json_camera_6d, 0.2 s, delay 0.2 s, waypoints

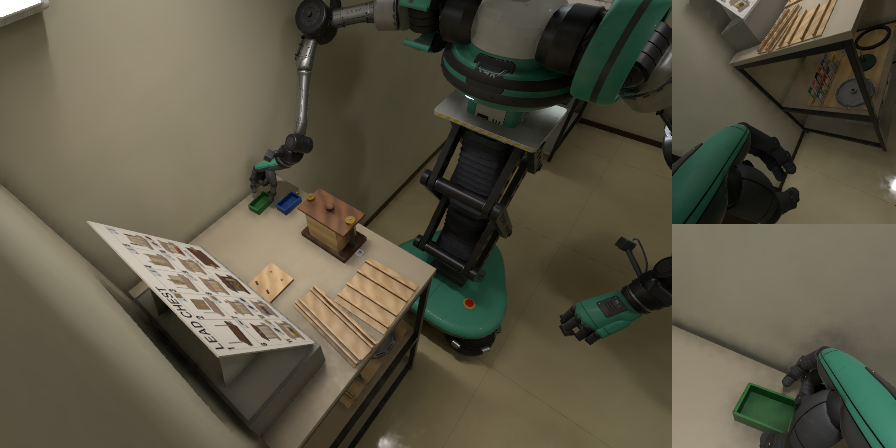R -234 -98 1178, -19 87 46, -81 -40 43, 37, tips 15 11 125, 15 82 125, 6 44 75, -10 40 67, -21 39 59. L 532 228 819, 9 63 77, 98 -20 5, 13, tips 15 -33 124, 24 -61 125, 7 -61 125, -10 -40 66, -21 -39 60. Base. Camera 1672, -9 -62 -78
{"right": {"position": [-0.234, -0.098, 1.178], "rotation": [-0.555, 0.295, -0.778, -0.810, -0.403, 0.425], "gripper": 0.037, "thumb": [0.015, 0.011, 0.125], "index": [0.015, 0.082, 0.125], "middle": [0.006, 0.044, 0.075], "ring": [-0.010, 0.040, 0.067], "little": [-0.021, 0.039, 0.059]}, "left": {"position": [0.532, 0.228, 0.819], "rotation": [-0.181, -0.754, 0.631, 0.979, -0.197, 0.045], "gripper": 0.013, "thumb": [0.015, -0.033, 0.124], "index": [0.024, -0.061, 0.125], "middle": [0.007, -0.061, 0.125], "ring": [-0.010, -0.040, 0.066], "little": [-0.021, -0.039, 0.060]}, "base": [0.000, 0.000, 0.000]}

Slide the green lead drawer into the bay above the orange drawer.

{"right": {"position": [-0.234, -0.096, 1.181], "rotation": [-0.555, 0.295, -0.778, -0.810, -0.404, 0.425], "gripper": 0.037, "thumb": [0.015, 0.011, 0.125], "index": [0.016, 0.083, 0.125], "middle": [0.006, 0.044, 0.075], "ring": [-0.011, 0.040, 0.066], "little": [-0.022, 0.039, 0.059]}, "left": {"position": [0.532, 0.228, 0.819], "rotation": [-0.167, -0.755, 0.633, 0.981, -0.191, 0.032], "gripper": 0.014, "thumb": [0.015, -0.033, 0.124], "index": [0.024, -0.061, 0.125], "middle": [0.007, -0.061, 0.125], "ring": [-0.010, -0.040, 0.066], "little": [-0.021, -0.039, 0.060]}, "base": [0.000, 0.000, 0.001]}
